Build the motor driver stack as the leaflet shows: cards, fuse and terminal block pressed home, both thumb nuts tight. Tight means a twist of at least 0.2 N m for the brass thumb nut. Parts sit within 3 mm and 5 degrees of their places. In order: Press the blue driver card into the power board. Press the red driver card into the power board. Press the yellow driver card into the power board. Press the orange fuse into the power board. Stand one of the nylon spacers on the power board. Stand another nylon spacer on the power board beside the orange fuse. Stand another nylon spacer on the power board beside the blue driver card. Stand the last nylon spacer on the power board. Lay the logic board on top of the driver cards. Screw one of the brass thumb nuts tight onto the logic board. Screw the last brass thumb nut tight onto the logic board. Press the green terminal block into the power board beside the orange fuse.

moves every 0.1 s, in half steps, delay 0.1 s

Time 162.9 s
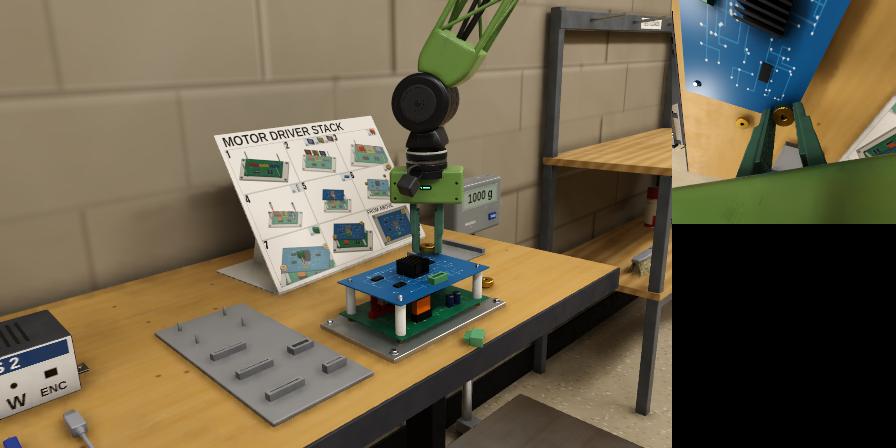C515 R534575464500600500408500539024e598420436

R499498496500582500500
R499498496500584500500
R500498497500584500500
R500498497500582500500
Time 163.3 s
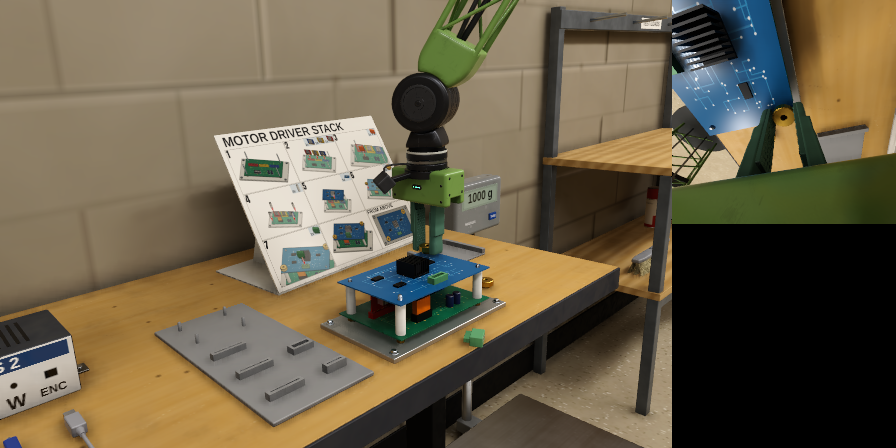C515 R534575464500600500447500585024e598420435

R499498498500582500500
R499498498500582500500
R499498498500578500510
R499498498500552500509
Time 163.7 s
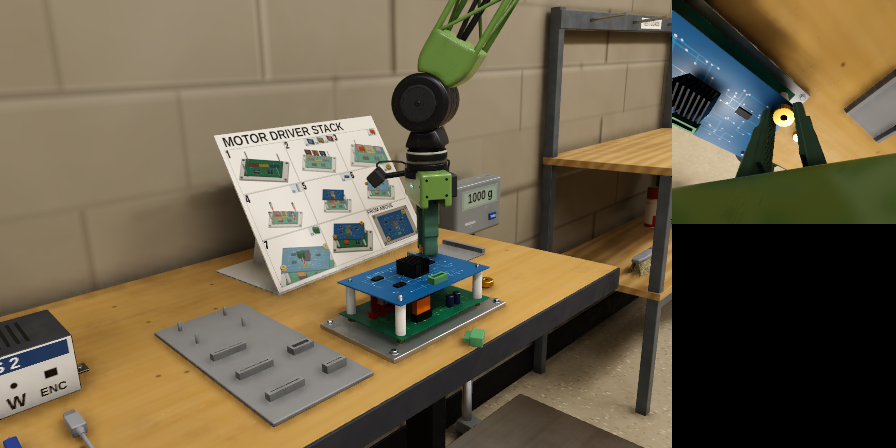C515 R534575464500600500505500600024e598420436

hold
R499500498500504500500
R500502500500496500500
R502500499500468500500
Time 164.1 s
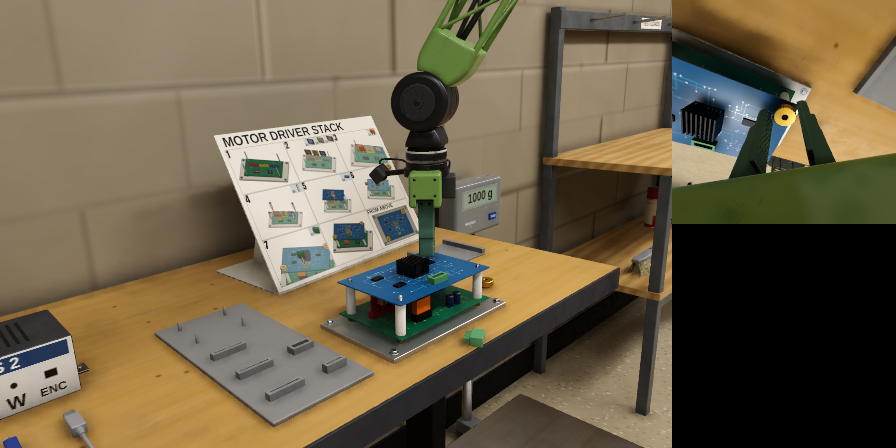C515 R534575464500600500520500598033e598420435

R502500499500438500500
R500500500500422500500
R498500501500418500500
R500500500500416500500
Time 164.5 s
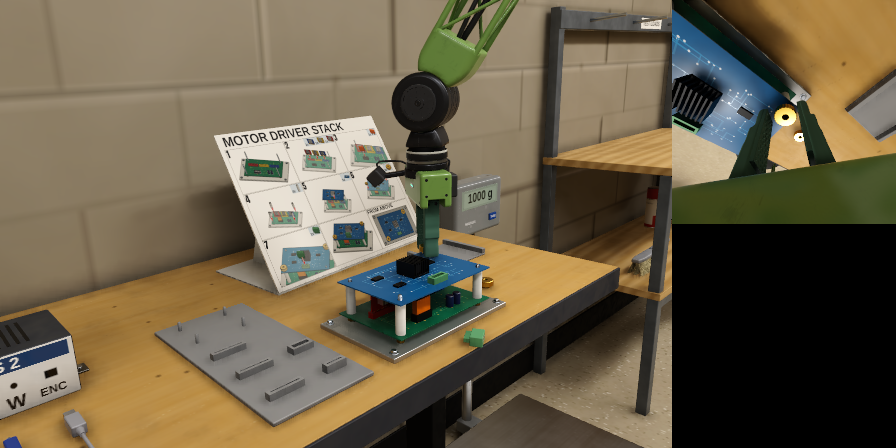C515 R534575464500600500476500597033e598420435

R500500500500416500500
R500500500500418500500
R500500500500418500500
R500500500500418500500
